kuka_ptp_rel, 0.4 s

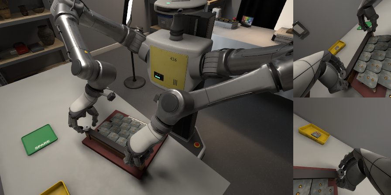R joints 124 44 -109 103 -95 71 -74, 590 -63 85, 0 -1 -100, 92 -39 1, 33, tips 15 26 134, 26 75 136, 7 75 135, -11 44 71. L joints 127 76 -130 137 60 -36 76, 560 192 82, -1 -1 -100, -92 40 0, 32, tips 15 -27 134, 26 -75 135, 7 -75 135, -11 -43 71. Torso joints 556. Base. Camera 771 408 589, -58 -50 -64, -63 78 -4

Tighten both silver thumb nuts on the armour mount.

R: PTP_REL {A1 -6.38, A2 11.41, A3 3.51, A4 3.07, A5 -0.36, A6 -21.86, A7 -41.97}
L: PTP_REL {A1 -0.36, A2 -9.83, A3 6.47, A4 1.53, A5 7.64, A6 -27.61, A7 39.39}
L: GRIP(32.4)
